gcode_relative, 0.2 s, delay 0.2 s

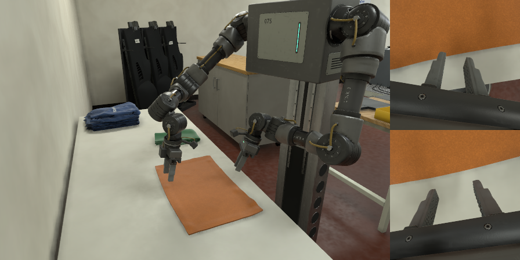R 557 -139 896, 17 -4 -98, 22 97 0, 56. L 286 -36 888, 35 -19 -92, -58 -81 -6, 30. Base. Camera 986 700 1446, -52 -78 -36, -83 56 -2

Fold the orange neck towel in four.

T2 G91 G1 X5.6 Y-12.3 Z15.8 A-0.8 B0.5 C6.6 S29.6
